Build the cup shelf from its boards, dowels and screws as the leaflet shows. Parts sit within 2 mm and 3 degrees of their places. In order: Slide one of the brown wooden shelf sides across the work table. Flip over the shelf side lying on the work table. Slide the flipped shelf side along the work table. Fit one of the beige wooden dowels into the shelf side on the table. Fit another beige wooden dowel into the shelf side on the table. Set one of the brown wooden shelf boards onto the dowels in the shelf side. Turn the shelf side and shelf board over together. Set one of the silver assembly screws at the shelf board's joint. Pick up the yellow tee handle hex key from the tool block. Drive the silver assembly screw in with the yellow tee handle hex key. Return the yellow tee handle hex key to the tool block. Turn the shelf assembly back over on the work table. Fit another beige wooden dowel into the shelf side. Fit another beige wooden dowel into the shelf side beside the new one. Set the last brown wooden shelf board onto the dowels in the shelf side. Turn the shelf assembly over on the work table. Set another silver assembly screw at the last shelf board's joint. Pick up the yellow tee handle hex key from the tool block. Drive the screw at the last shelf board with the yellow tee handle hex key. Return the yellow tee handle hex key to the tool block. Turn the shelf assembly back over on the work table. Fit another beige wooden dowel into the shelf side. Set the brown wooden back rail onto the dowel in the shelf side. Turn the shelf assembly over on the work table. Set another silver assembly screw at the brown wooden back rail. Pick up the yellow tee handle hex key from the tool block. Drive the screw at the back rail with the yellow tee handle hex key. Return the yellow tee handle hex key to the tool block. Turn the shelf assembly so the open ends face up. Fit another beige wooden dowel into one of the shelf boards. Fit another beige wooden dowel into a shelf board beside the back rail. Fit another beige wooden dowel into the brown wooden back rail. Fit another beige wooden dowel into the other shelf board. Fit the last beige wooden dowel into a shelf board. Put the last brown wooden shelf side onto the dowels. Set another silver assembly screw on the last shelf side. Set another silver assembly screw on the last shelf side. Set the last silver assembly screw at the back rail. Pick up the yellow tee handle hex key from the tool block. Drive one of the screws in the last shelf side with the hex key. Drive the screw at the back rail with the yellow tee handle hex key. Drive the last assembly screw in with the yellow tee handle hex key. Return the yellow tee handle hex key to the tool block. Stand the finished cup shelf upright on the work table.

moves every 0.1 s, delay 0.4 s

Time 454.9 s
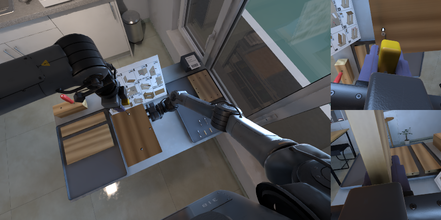C571 R463684300409499459459500591020e563627286 L461629298501600497523497403026e414535248

L500500500500484500500
hold
hold
hold
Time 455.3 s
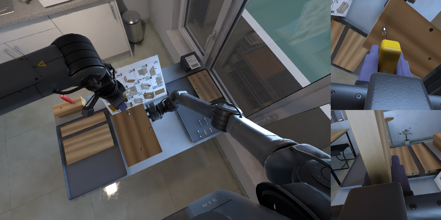C571 R463684300409499459459500591020e563626286 L461629298503600499579497439026e413535247

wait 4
L499500501
hold
hold
hold
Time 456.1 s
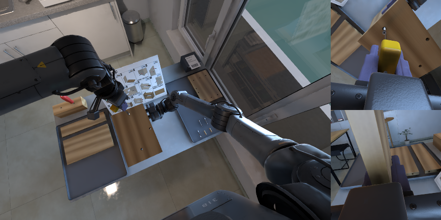C571 R463684300409499459459500591020e563627286 L461629298503600499587497451026e413534247

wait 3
L500500500
L500501500
L500502500
L500502500
L500502500
L500502500
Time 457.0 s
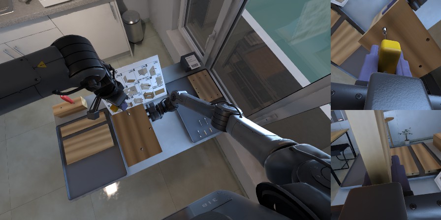C571 R463684300409499459459500591020e563627286 L461629298503600499587497451026e413534247

L499503500
L499503500
hold
L500503500
